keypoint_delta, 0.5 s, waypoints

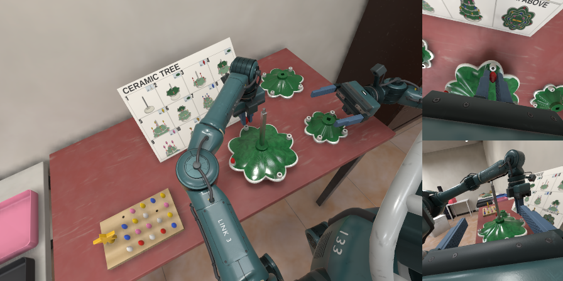R 254 521 434, -96 -10 -27, -27 0 96, 110. L 30 603 482, 1 100 0, 90 -1 44, 14. Base. Camera 1518, -12 82 56, 99 15 0

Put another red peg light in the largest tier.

R500500500 L499508501496499499504499503
